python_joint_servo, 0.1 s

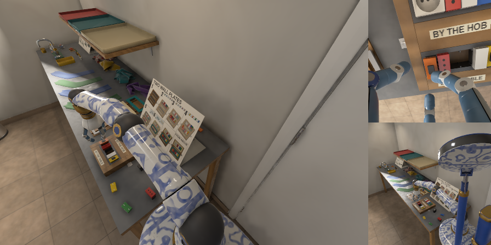R joints 1 69 32 35 -30 80 -123, 702 92 95, 0 0 -100, -77 63 0, 45, tips 0 -41 147, 8 7 147, -35 20 147. Torso joints 476. Base. Head -39 45. Camera 4 100 743, 55 -44 -70, -63 -78 0
arm.servo_j([0.018, 1.203, 0.566, 0.616, -0.532, 1.405, -2.153])
arm.gripper.move(0.045)
arm.move_thumb(0.000, -0.041, 0.147)
arm.move_index(0.008, 0.007, 0.147)
arm.move_middle(-0.035, 0.020, 0.147)
torso.move(0.476)
base.move(0.000, 0.000, 0.000)
head.move(-0.677, 0.782)

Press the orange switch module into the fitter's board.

arm.servo_j([0.018, 1.205, 0.567, 0.614, -0.533, 1.406, -2.153])
arm.gripper.move(0.053)
arm.move_thumb(0.000, -0.063, 0.147)
arm.move_index(0.008, 0.006, 0.147)
arm.move_middle(-0.028, 0.016, 0.150)
